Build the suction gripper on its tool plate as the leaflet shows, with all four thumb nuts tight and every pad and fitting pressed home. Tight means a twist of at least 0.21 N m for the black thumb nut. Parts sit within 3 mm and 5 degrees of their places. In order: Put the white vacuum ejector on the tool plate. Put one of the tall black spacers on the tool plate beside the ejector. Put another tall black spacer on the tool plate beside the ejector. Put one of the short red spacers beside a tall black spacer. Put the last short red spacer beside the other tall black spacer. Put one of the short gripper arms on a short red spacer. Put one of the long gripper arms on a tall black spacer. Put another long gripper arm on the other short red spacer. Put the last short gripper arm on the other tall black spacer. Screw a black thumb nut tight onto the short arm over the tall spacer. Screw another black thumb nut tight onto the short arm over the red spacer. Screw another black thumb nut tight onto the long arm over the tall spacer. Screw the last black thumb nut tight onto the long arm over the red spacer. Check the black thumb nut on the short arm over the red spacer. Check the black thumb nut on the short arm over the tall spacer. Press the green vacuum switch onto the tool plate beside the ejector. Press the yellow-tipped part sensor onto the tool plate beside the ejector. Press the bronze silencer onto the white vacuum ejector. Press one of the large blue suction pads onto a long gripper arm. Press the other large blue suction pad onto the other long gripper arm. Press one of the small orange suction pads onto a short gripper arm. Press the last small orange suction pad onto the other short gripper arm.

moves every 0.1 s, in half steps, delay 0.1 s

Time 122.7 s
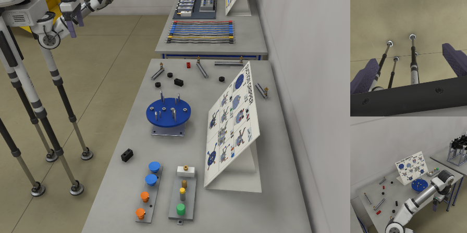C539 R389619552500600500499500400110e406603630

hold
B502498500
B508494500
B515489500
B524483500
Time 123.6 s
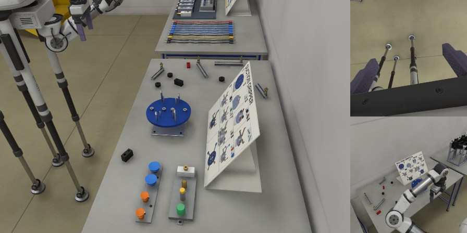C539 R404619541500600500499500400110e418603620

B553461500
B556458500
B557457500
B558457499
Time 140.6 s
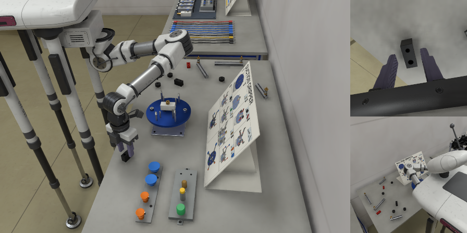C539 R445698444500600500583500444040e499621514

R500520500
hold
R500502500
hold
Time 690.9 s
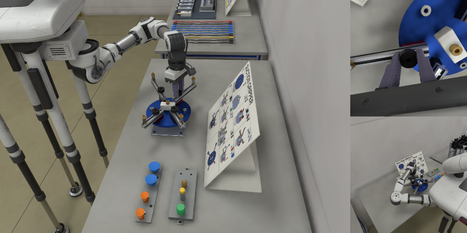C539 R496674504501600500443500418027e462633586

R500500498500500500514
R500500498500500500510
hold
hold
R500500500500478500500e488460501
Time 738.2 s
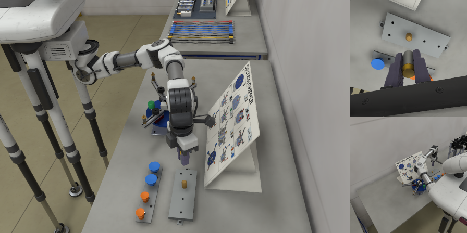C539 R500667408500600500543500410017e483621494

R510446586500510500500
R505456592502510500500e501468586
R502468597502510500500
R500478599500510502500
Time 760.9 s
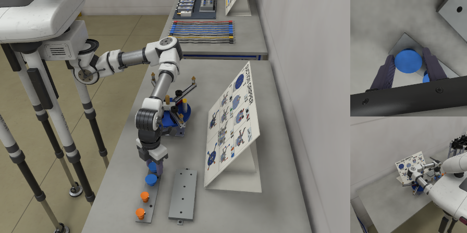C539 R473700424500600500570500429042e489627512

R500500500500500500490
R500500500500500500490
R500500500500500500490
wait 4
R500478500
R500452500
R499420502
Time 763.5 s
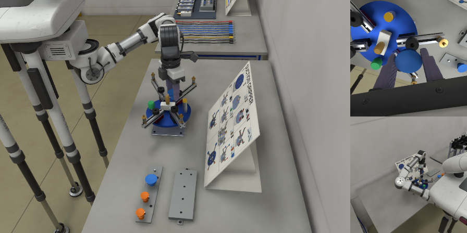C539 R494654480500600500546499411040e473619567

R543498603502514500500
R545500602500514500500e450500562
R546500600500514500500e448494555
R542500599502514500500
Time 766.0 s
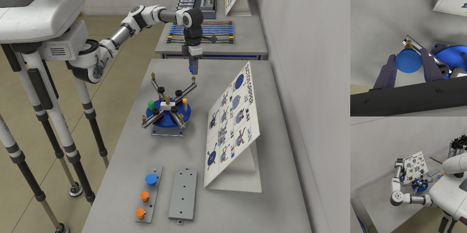C539 R512660526500600500525500403040e453622591

R500510500
R500508500
R500508500
R500506500
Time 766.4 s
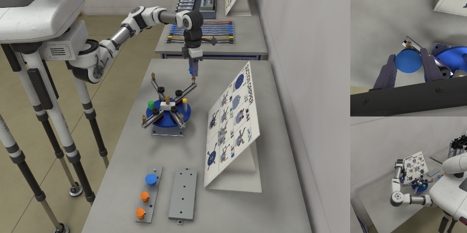C539 R512662526500600500525500403040e453623591

R500504500
R500504500
R500504500
R500506500
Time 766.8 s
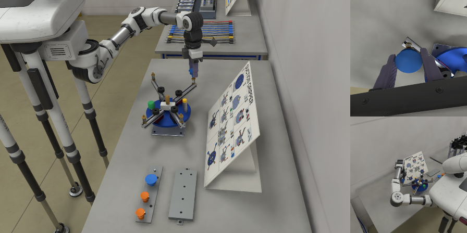C539 R512663526500600500525500403040e453623591

hold
R498506499
R500506498
R500506500
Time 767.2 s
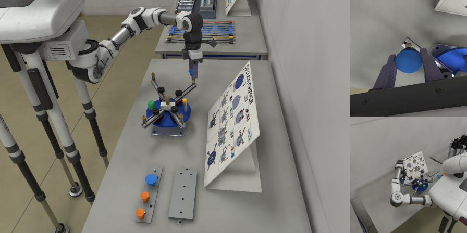C539 R512664526500600501525500403040e453624591

hold
R500504500
R500504500
R500506500
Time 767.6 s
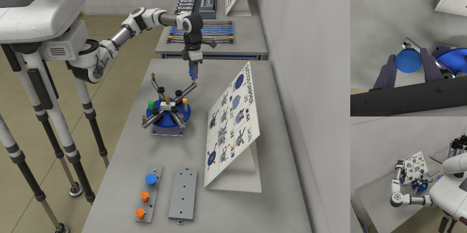C539 R512665526500600500525500403040e453624591

R500506502
R500506502
R500508500
R500510500
R500512500
R500500500
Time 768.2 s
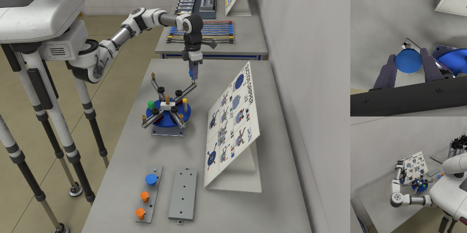C539 R512665526500600501525500403040e453624591

hold
hold
hold
hold
hold
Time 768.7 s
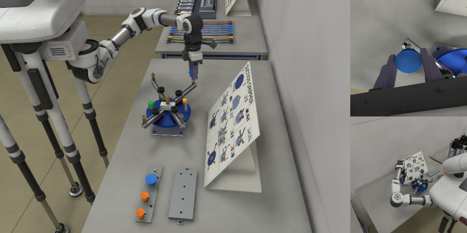C539 R512665526500600501525501403040e453624591

R500502500498500500514
hold
hold
hold
hold
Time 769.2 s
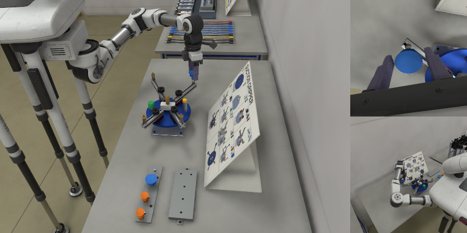C539 R512666526500600500525500403054e453625591

hold
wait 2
R500478498
R500458492
R490450469
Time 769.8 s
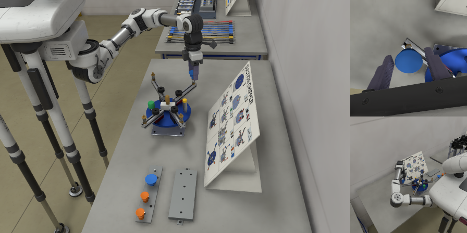C539 R512664526500600500525500403054e453624591

R480458445500498500500
R472476423
R471492408500496500500
R467502403
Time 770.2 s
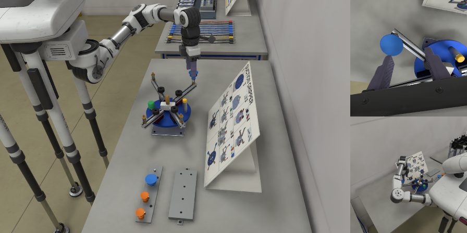C539 R509656516500600500526500404054e456618586

R465504404500496500500
R465506402
R469508401500498500500
R468508405500498500500
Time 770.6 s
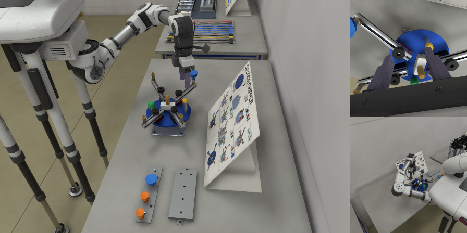C539 R501657493500600501529500404054e466613573

R467508409498496500500
R465504410498496500500e545506435
R466500406
R465500402500498500500
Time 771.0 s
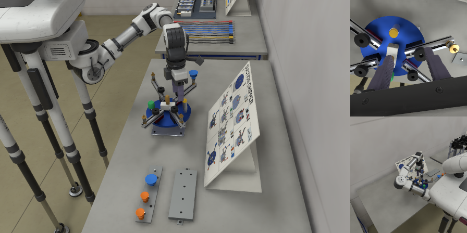C539 R495658477500600500531500405054e473612563

R462502400500496500500e532492415
R465504402e541518409
R467508401498496500500
R469510401
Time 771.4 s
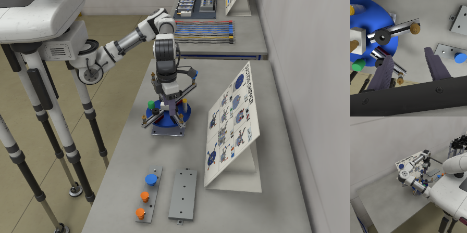C539 R487658456500600501533501406054e481612545

R467512401500496498500
R467520403
R468528405500496500500
R470538407498496500500
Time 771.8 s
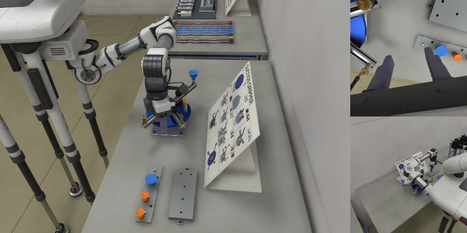C539 R480661436500600501535501406054e484612525

R471544408498496500500
R472552416
R473560426498498500500
R481578449
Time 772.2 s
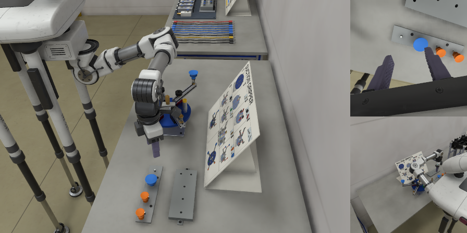C539 R474670417500600501538501407054e485616506

R487592472500498498500
R494590491
R498576499
R500556500498500500500
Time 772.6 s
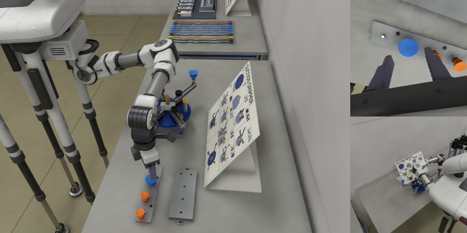C539 R471689410500600501539501408054e486626498

R498538500
R499526502
R500518500
R502514500
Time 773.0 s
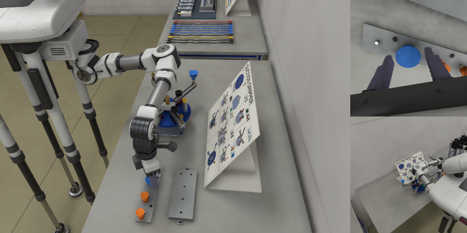C539 R471696410500600500539500408054e487628498

R502512500
R500508500
R500504500
R498502500
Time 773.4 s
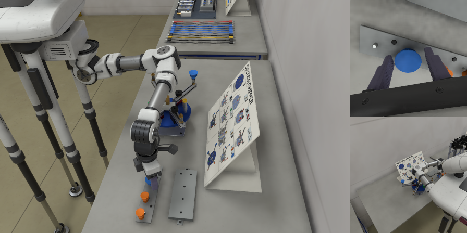C539 R471699410500600500539500408054e487630498

R500502500
hold
hold
hold
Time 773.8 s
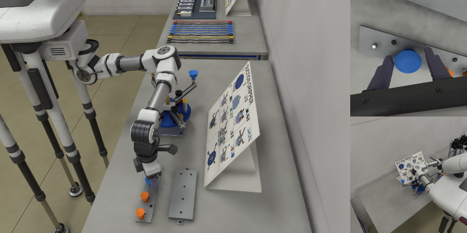C539 R471699410500600500539500408054e487630498

R498500500500500500493
hold
hold
R500500500500500500504
hold
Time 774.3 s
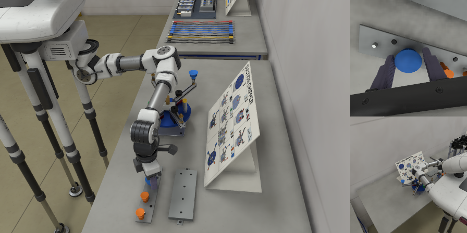C539 R471699410500600500539500408047e487630498

hold
R500500500500500500460
R500500500500500500460
R500500500500500500460
hold
R500500500500500500460
R500500500500500500490
R500500500500500500490
R500500500500500500490
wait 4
R500480498
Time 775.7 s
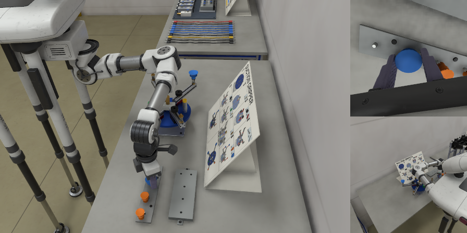C539 R471699410500600500539500408040e487630498

R498454499
R497424497
R498404499
R499396504
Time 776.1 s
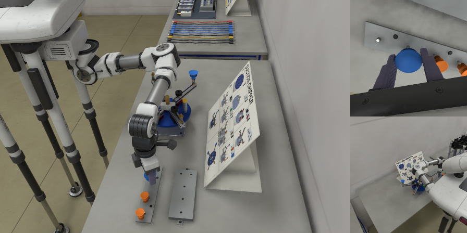C539 R470691410500600500539500408040e486626499

R502396514
R502402532
R499410552
R497424571e503482561
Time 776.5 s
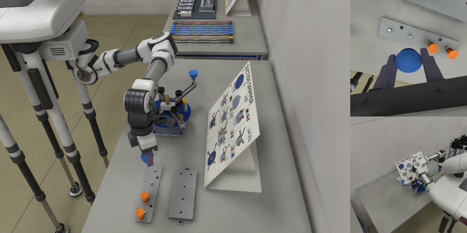C539 R470667414500600500539500408040e483614505

R498438581e511504569
R500448589
R499454593
R498466598
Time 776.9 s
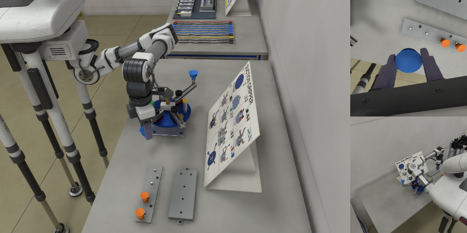C539 R470656428500600499539499408040e485613517

R499480601
R499494603
R498500604e481506602
R496502604
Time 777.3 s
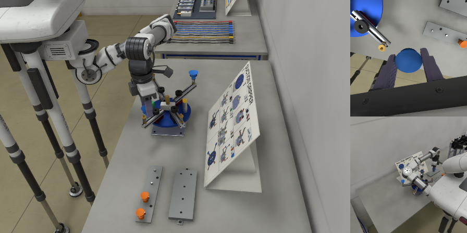C539 R470650449501600500539499408040e483613536

R495500602
R498502604
R500502605
R497498608e446516603
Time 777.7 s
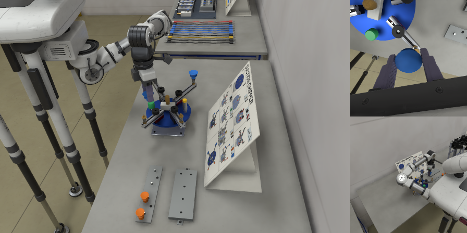C539 R469650470501600500539499408040e478616557

R494496607e424494606
R492498607e413492603
R492500607e405498598
R496502606e398504592
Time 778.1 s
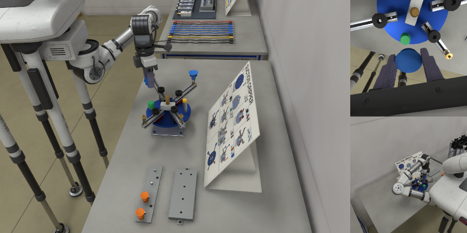C539 R468650492501600500539500408040e464618579

R500504605e389502582
R499506603e382500571
R497506600e383502559
R494504590e390498545
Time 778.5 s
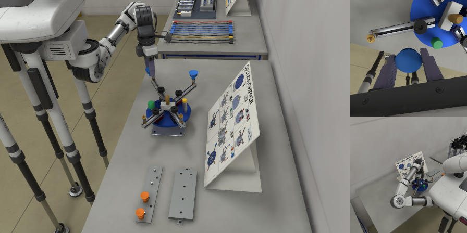C539 R468651514500600500539500408040e441618597

R497500577e409502531
R499504554e438500518
R502510532e461498510
R503510514e476488502
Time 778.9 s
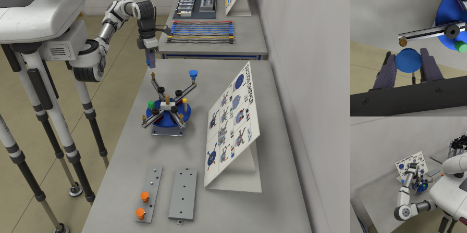C539 R467652531500600500539500408040e420619604

R503508503e483486498
R500508500
R500506500
R500506502
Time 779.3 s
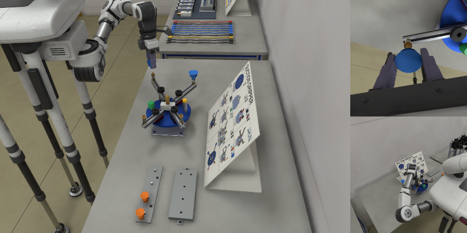C539 R467653532500600500539500408040e418617604

hold
hold
hold
R498502500
R498506499
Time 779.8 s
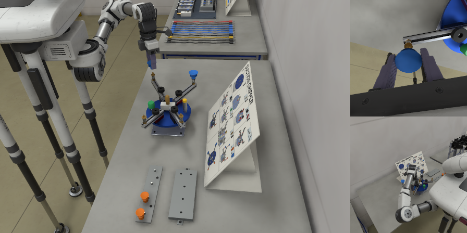C539 R467654532500600500539500408040e418618604

R498510499
R500512500
R502512501
R502512501
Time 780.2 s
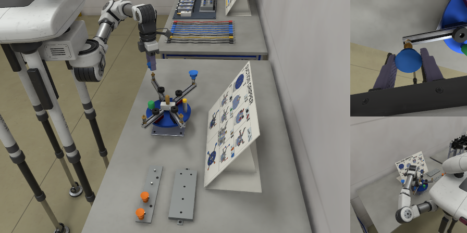C539 R467656532500600500539500408040e418619605

R500510500
R500508498
R500508498
R502508500
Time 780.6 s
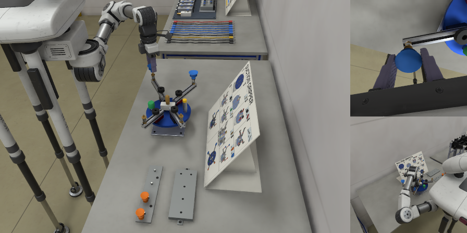C539 R467658532500600500539500408040e418620605

R500506500
R500504500
R498504500
hold
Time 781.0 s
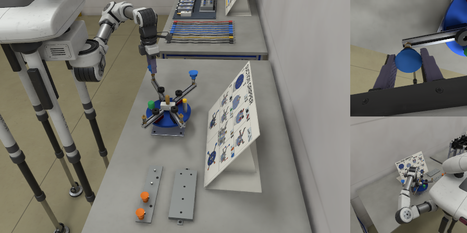C539 R467660532500600500539500408040e418621605

R500504500
R500506500
R500508500
R500506500
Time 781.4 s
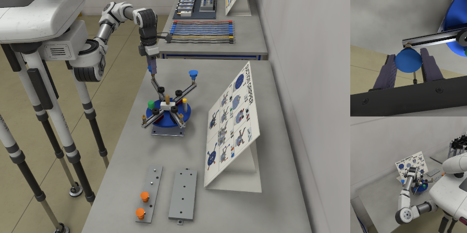C539 R467660532500600500539500408040e418621605

R500504500
R502504500
R502504500
R500504500
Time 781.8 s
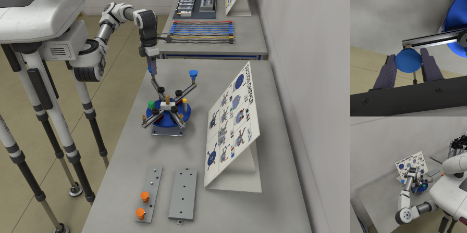C539 R467661532500600500539500408040e418621606

R500506500
R500508500e496498501
R500510500
R502512500
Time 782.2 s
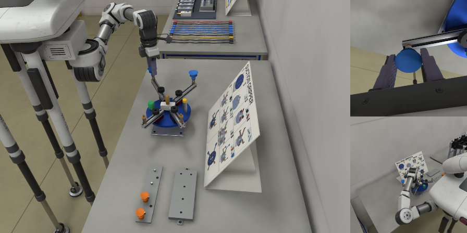C539 R467662532500600500539500408040e418621606

R502500500
hold
hold
hold
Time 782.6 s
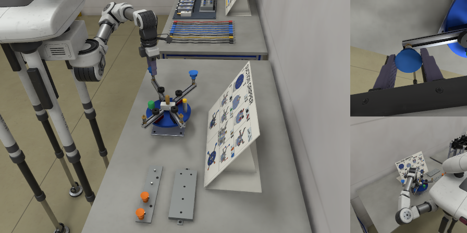C539 R467662532500600500539500408040e418621606

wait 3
R500502500
R500502498
hold
R498502499
R497502497
hold
R495502495
hold
R500500500
hold
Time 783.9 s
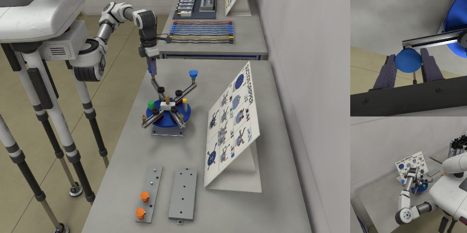C539 R467662532501600500539500408040e418621606

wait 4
R501502498
hold
hold
R499502496
hold
hold
R497502497
hold
hold
